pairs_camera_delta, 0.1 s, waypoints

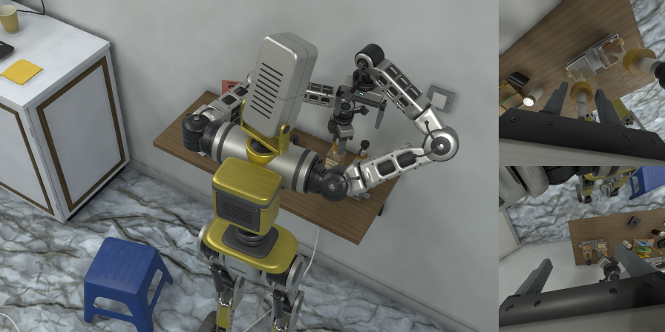R 310 -140 1705, -2 68 73, -90 -33 29, 110. L 313 -73 2094, -2 68 73, 21 71 -67, 49. Base. Camera 1660, 2 -68 -73

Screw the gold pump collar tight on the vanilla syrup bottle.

R: position x=+0 y=+0 z=+0 | L: position x=+0 y=+1 z=+1 rotation rx=-0.1 ry=+4.4 rz=+4.7 grip=-5 | base forward=-1 left=+0 turn_left=+0.0
